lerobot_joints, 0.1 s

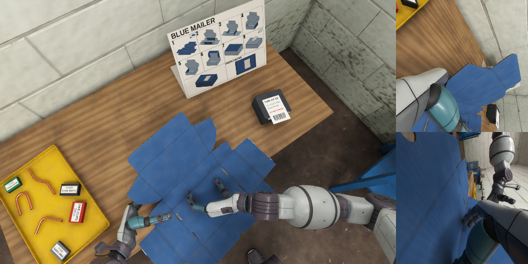R joints 30 37 -41 131 19 -45 -46, 547 -15 20, 77 3 -64, 2 100 7, 97, tips 18 0 153, 28 118 155, 6 118 154. L joints 36 61 -32 117 100 -33 72, 594 141 136, -7 -100 -5, -79 2 62, 119, tips 22 14 152, 30 -130 153, 6 -130 155. Torso joints 467. Base. Camera 483 57 978, 28 -18 -94, -56 -83 0
{"right_j1.pos": 29.7, "right_j2.pos": 37.5, "right_j3.pos": -41.1, "right_j4.pos": 131.0, "right_j5.pos": 19.5, "right_j6.pos": -45.0, "right_j7.pos": -46.0, "right_grip.pos": 82, "right_thumb_x.pos": 17.9, "right_thumb_y.pos": 0.4, "right_thumb_z.pos": 153.1, "right_index_x.pos": 28.5, "right_index_y.pos": 117.6, "right_index_z.pos": 154.6, "right_middle_x.pos": 5.8, "right_middle_y.pos": 118.1, "right_middle_z.pos": 154.3, "left_j1.pos": 36.4, "left_j2.pos": 61.0, "left_j3.pos": -31.8, "left_j4.pos": 117.4, "left_j5.pos": 100.0, "left_j6.pos": -32.6, "left_j7.pos": 71.7, "left_grip.pos": 100, "left_thumb_x.pos": 21.5, "left_thumb_y.pos": 13.7, "left_thumb_z.pos": 151.8, "left_index_x.pos": 30.2, "left_index_y.pos": -130.5, "left_index_z.pos": 153.2, "left_middle_x.pos": 6.1, "left_middle_y.pos": -130.3, "left_middle_z.pos": 154.6, "t1.pos": 466.9, "forward.pos": 0.0, "left.pos": 0.0, "turn_left.pos": 0.0}

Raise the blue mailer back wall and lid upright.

{"right_j1.pos": 29.8, "right_j2.pos": 37.3, "right_j3.pos": -41.2, "right_j4.pos": 130.7, "right_j5.pos": 19.5, "right_j6.pos": -45.3, "right_j7.pos": -45.9, "right_grip.pos": 83, "right_thumb_x.pos": 20.9, "right_thumb_y.pos": -1.6, "right_thumb_z.pos": 153.1, "right_index_x.pos": 29.6, "right_index_y.pos": 117.5, "right_index_z.pos": 154.7, "right_middle_x.pos": 5.8, "right_middle_y.pos": 118.3, "right_middle_z.pos": 154.3, "left_j1.pos": 36.5, "left_j2.pos": 61.0, "left_j3.pos": -31.9, "left_j4.pos": 117.4, "left_j5.pos": 99.9, "left_j6.pos": -32.6, "left_j7.pos": 71.8, "left_grip.pos": 100, "left_thumb_x.pos": 21.5, "left_thumb_y.pos": 14.0, "left_thumb_z.pos": 152.2, "left_index_x.pos": 30.3, "left_index_y.pos": -129.3, "left_index_z.pos": 153.0, "left_middle_x.pos": 6.0, "left_middle_y.pos": -130.6, "left_middle_z.pos": 154.5, "t1.pos": 466.7, "forward.pos": 0.0, "left.pos": -0.1, "turn_left.pos": 0.0}
